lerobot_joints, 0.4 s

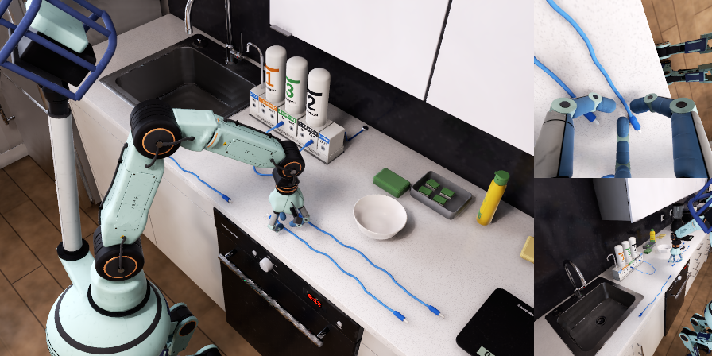R joints 18 7 107 4 55 -153, 398 -131 932, 0 0 -100, -68 74 0, 22, tips 0 -19 133, 16 10 132, -17 9 133. Torso joints 160. Base. Camera -201 -886 2080, 41 58 -71, 81 -58 0
{"j1.pos": 18.4, "j2.pos": 7.1, "j3.pos": 107.3, "j4.pos": 4.1, "j5.pos": 55.1, "j6.pos": -153.0, "grip.pos": 16, "thumb_x.pos": 0.0, "thumb_y.pos": -19.4, "thumb_z.pos": 132.6, "index_x.pos": 16.2, "index_y.pos": 9.8, "index_z.pos": 132.3, "middle_x.pos": -16.7, "middle_y.pos": 9.4, "middle_z.pos": 132.6, "t1.pos": 160.4, "forward.pos": 0.0, "left.pos": 0.0, "turn_left.pos": 0.0}

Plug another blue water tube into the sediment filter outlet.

{"j1.pos": 18.0, "j2.pos": 8.7, "j3.pos": 108.4, "j4.pos": 4.2, "j5.pos": 52.3, "j6.pos": -153.0, "grip.pos": 16, "thumb_x.pos": 0.0, "thumb_y.pos": -19.6, "thumb_z.pos": 132.2, "index_x.pos": 16.1, "index_y.pos": 9.8, "index_z.pos": 132.4, "middle_x.pos": -16.5, "middle_y.pos": 9.8, "middle_z.pos": 132.0, "t1.pos": 160.4, "forward.pos": 0.1, "left.pos": 0.0, "turn_left.pos": 0.0}
